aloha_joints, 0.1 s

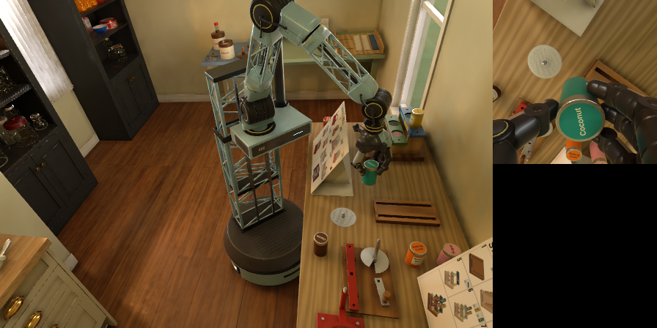R joints 7 19 31 117 -12 45 -51, 587 188 258, 3 3 -100, 14 99 4, 47, tips 0 -31 175, 30 23 177, 0 40 178, -30 21 177. Torso joints 580. Base. Camera 1201 -566 1084, -71 29 -64, 47 87 -12
[0.124, 0.337, 0.537, 2.043, -0.218, 0.777, -0.893, 0.31, 0.000, -0.031, 0.175, 0.030, 0.023, 0.177, 0.000, 0.040, 0.178, -0.030, 0.021, 0.177, 0.580, 0.000, 0.000, 0.000]

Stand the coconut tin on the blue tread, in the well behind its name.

[0.102, 0.329, 0.659, 2.041, -0.248, 0.806, -1.024, 0.22, 0.000, -0.009, 0.168, 0.030, 0.011, 0.173, 0.000, 0.022, 0.174, -0.030, 0.012, 0.173, 0.580, 0.000, 0.000, 0.000]
